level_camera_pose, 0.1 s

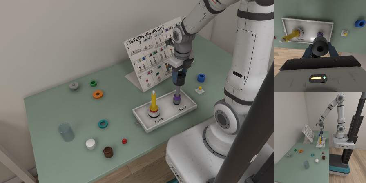R 154 632 720, 0 100 0, 78 0 62, 51. Base. Camera 1627, -5 70 71, 100 7 0
R539658430500600500578500562051 B500500500

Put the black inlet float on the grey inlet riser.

R539660430500600500578500562041
